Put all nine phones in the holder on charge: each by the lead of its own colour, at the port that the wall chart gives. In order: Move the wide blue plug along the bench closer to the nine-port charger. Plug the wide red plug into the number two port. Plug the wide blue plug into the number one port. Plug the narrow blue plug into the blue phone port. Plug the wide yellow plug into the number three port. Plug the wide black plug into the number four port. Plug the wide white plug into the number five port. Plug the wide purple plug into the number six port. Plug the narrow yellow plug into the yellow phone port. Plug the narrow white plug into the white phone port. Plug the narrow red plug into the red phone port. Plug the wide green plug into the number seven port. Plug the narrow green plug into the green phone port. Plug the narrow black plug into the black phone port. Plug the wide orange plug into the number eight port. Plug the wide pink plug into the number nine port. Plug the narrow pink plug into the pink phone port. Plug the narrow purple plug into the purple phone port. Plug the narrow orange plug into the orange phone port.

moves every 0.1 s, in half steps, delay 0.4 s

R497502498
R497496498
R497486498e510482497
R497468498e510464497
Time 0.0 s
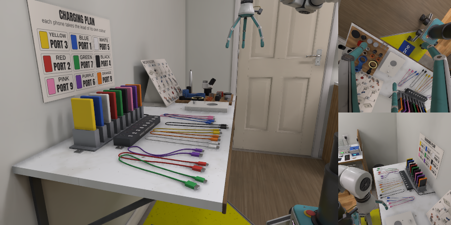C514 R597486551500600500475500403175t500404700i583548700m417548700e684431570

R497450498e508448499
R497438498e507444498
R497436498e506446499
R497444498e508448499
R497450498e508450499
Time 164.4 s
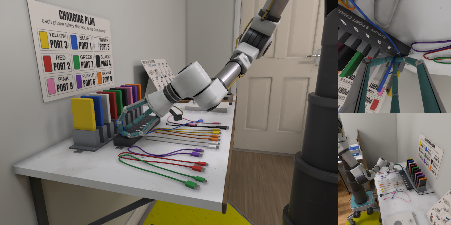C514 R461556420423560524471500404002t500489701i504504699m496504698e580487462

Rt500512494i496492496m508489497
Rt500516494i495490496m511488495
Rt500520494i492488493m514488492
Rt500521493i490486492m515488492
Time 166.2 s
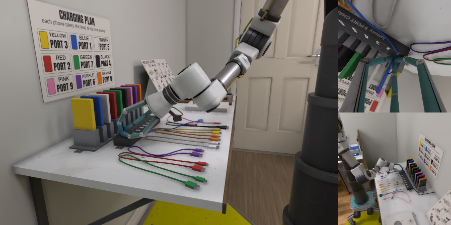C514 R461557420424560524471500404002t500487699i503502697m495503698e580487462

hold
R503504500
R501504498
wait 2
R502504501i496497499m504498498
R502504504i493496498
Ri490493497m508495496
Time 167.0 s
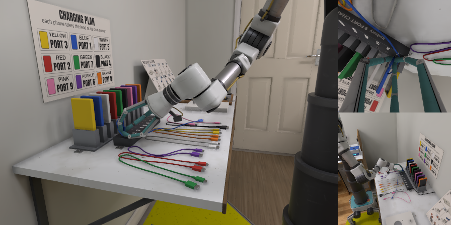C514 R461557420424560524471500404002t500487700i503502697m495502698e580488462

R502504501i488486494m513488492
R502504501i487480492m517483490
Ri487476490m516480490
hold
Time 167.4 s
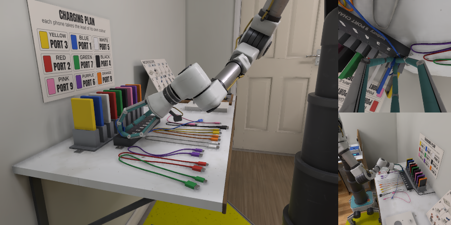C514 R461557420424560524471500404004t500491698i503507698m494507699e580487462

hold
hold
R502504501
hold
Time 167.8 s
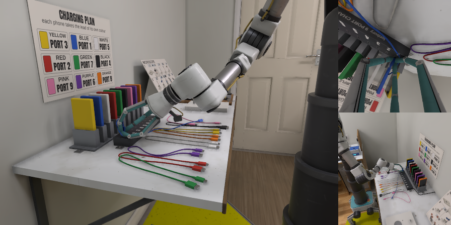C514 R461558420424560524471500404002t500488699i502503697m493502698e580487462

R501506498
hold
hold
R500506500
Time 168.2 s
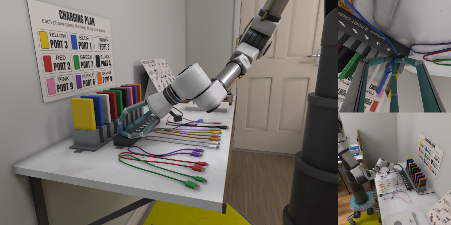C514 R461558420424560524471500404002t500487699i501502697m493502698e580487462

hold
hold
R500504500
R500500500
hold
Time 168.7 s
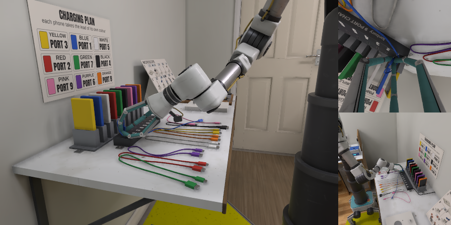C514 R461558420424560524471500404002t500487700i501502697m493501698e580488462

hold
hold
Rt500492500i505503503m502503501
Rt500488499i507504504
Rt500487499i509506505
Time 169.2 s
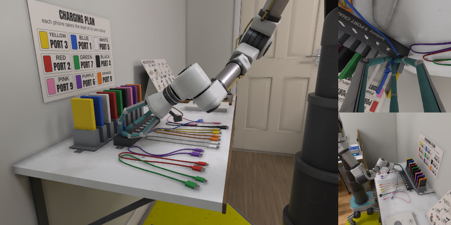C514 R461558420424560524471500404002t500486700i501501697m493501698e580488462

Rt500495500i509506504m502501500
Rt500505501
Rt500508501i507504502
Ri506503501
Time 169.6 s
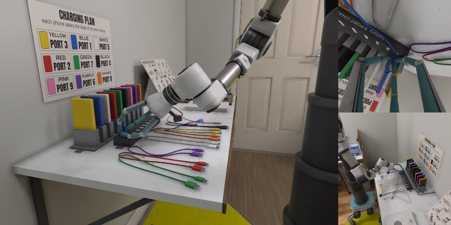C514 R461557420424560524471500404014t500473699i504503700m493504700e580488462

Ri505502500
Rt500501500i505502499
Ri504501499
hold
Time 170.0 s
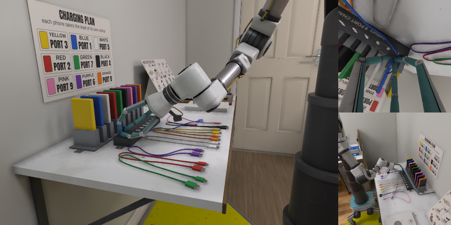C514 R461557420424560523471500404009t500481700i504504700m493504700e580487462

Ri504500502
Ri504500504
Rt500496500i502499504
Ri502500504
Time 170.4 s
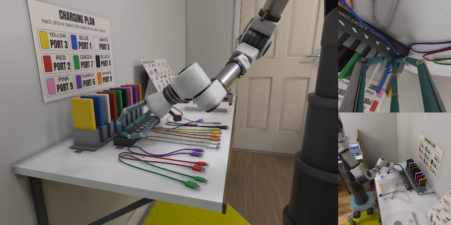C514 R461557420424560523471500404008t500482700i504503697m493504700e580487462

Ri502500502
Ri502501500
Ri502501498
Ri502501497
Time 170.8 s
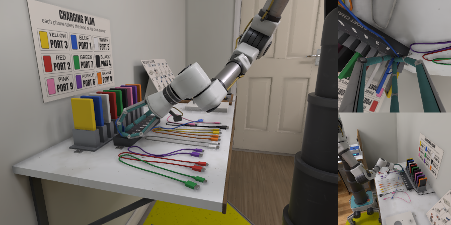C514 R461557419424560523471500404010t500478700i504502701m493504700e580488462

Ri502501497
Ri503502498
Ri504502501
Ri505502504
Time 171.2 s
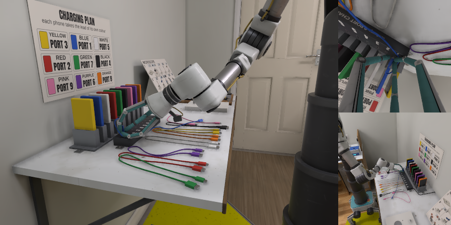C514 R461558420424560523471500404010t500478700i503503698m493504700e580488462

Ri503501505
Ri501500504
Ri501500504
Ri501500502
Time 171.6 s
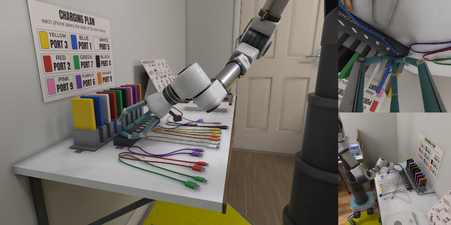C514 R461557420424560523471500404010t500478700i504503697m493504700e580488462

Ri502501500
Ri502501497
hold
R500496503i503501498
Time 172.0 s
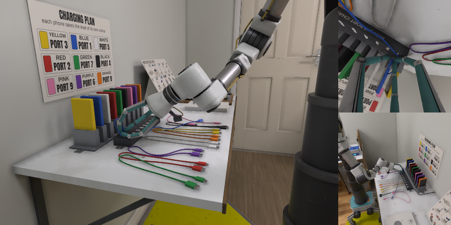C514 R461557419424560523471500404010t500478700i503503701m493504700e580488462

R500492503i505501500
R502488504i506501501
R502486504i502501502
R502486504i499500501
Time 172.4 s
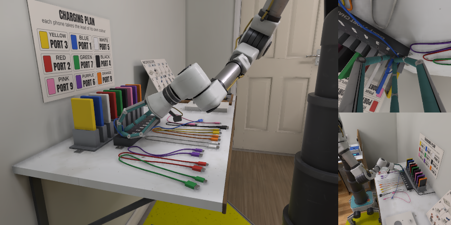C514 R461557420424560523471500404011t500478700i504503698m493504700e580488462

R500488503i497499500
Ri498499500
hold
hold
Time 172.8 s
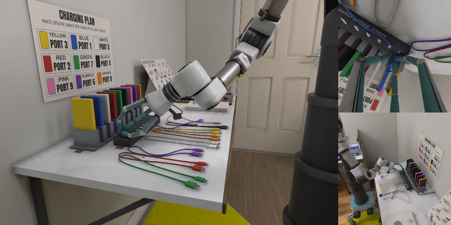C514 R461555420424560524471500404012t500478700i507504699m494504700e580487463

hold
hold
hold
hold
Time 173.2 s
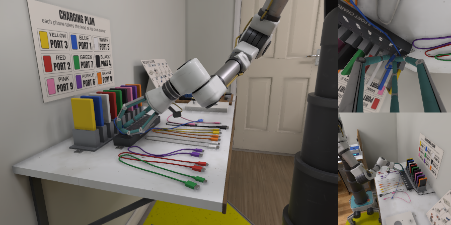C514 R460554420424560524471500404011t500478700i506503700m494504700e580487463

hold
hold
hold
hold
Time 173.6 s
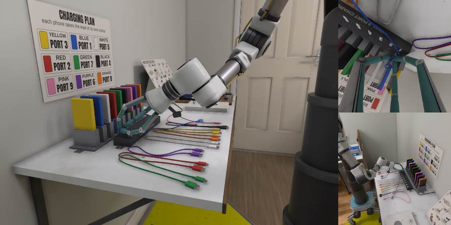C514 R460554420424560524471500404011t500478700i506503700m494504700e580487463

hold
hold
R503500502
hold
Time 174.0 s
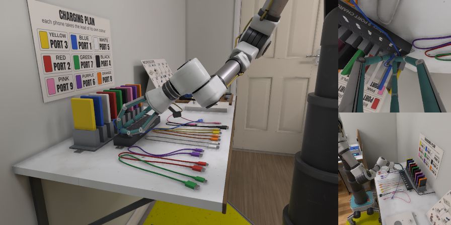C514 R460554420424560524471500404011t500478700i506503700m494504700e580487463

hold
hold
R502500501498502499500
R504488501494508491500
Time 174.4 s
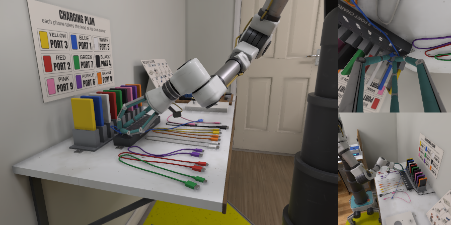C514 R461554420424560524471500404011t500478700i506503700m494504700e580487463

R506474499489514482500
R503472500483518472500
R502480501478520469500e458490493
R499488502478520466500
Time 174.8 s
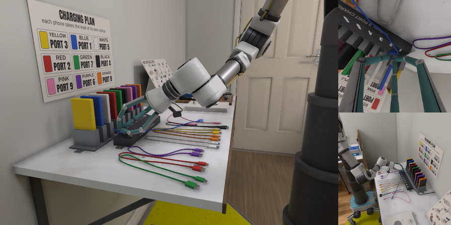C514 R461553420426563524468499405011t500478700i506503700m494504700e580487463

R498490503478522466500
R498492503478522466500
R496494505478522466500
R496496505478522466500
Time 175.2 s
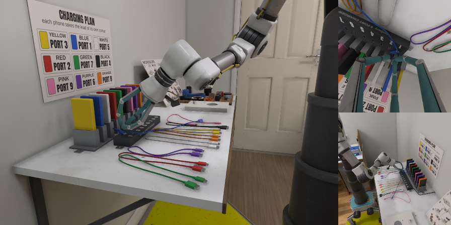C514 R462551420439576524458495409011t500478700i506503700m494504700e575485463

R495496506479522464500
R496498505481522466500
R495496506480522467500
R497498508478522466500
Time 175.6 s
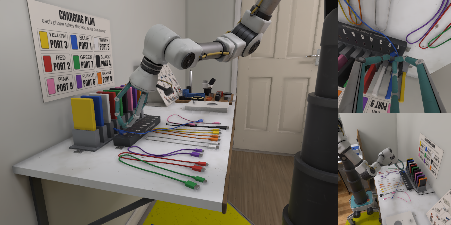C514 R462550421458589519446493416011t500478700i506503700m494504700e567484460

R496498509478522466500
R497500508478522466500
R497500508478520469500
R499498504486514479500
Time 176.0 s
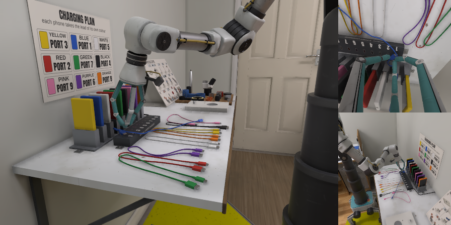C514 R462550421479597512434495425011t500478700i506503700m494504700e559482456

hold
R503500500498502496500
hold
hold
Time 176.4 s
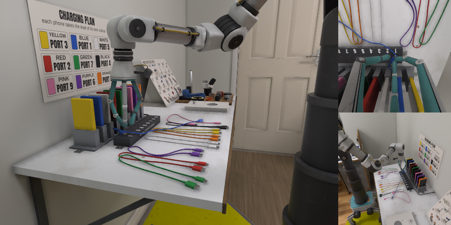C514 R463550421499600501425500434011t500478700i506503700m494504700e552479452

Rt500493500i505503500m494503500
hold
hold
hold
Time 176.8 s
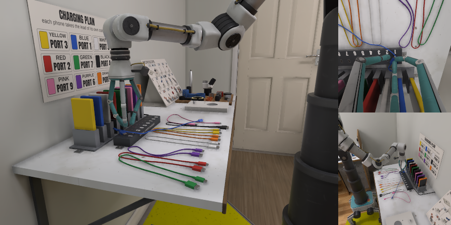C514 R463550421500600500425500434011t500477700i506503700m494504700e551478452

hold
hold
hold
hold
hold
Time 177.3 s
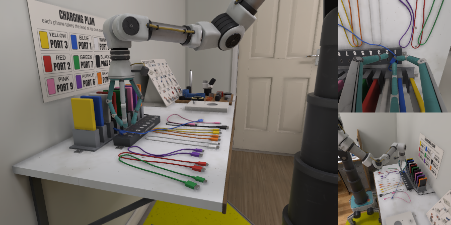C514 R463550421500600500425500434022t500471700i510506700m489506700e551478452

Ri498499500m502499500
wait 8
R493504510500504500500
R484506515500508500500
R477512520500510500500
R480516517500510500500
R489520512
R495520506
